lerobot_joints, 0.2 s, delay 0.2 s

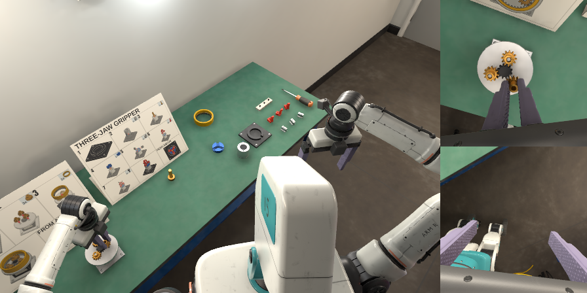R joints -19 137 49 103 137 -97 44, 364 -248 357, 0 0 -100, 0 -100 0, 128. L joints 106 94 -101 113 -89 94 -98, 340 471 109, 0 0 -100, 89 -46 0, 15. Torso joints 404. Base. Camera -96 140 1103, 62 -10 -78, -16 -99 0
{"right_j1.pos": -19.4, "right_j2.pos": 136.6, "right_j3.pos": 49.1, "right_j4.pos": 102.7, "right_j5.pos": 137.1, "right_j6.pos": -96.6, "right_j7.pos": 43.8, "right_grip.pos": 100, "left_j1.pos": 105.7, "left_j2.pos": 93.6, "left_j3.pos": -101.4, "left_j4.pos": 112.9, "left_j5.pos": -89.1, "left_j6.pos": 94.5, "left_j7.pos": -97.8, "left_grip.pos": 12, "t1.pos": 403.9, "forward.pos": 0.0, "left.pos": 0.0, "turn_left.pos": 0.0}

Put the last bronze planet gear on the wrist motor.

{"right_j1.pos": -19.9, "right_j2.pos": 137.3, "right_j3.pos": 49.3, "right_j4.pos": 102.1, "right_j5.pos": 137.3, "right_j6.pos": -96.5, "right_j7.pos": 43.8, "right_grip.pos": 100, "left_j1.pos": 103.5, "left_j2.pos": 93.6, "left_j3.pos": -103.0, "left_j4.pos": 112.2, "left_j5.pos": -90.3, "left_j6.pos": 90.9, "left_j7.pos": -98.5, "left_grip.pos": 1, "t1.pos": 403.4, "forward.pos": 0.0, "left.pos": 0.1, "turn_left.pos": 0.0}
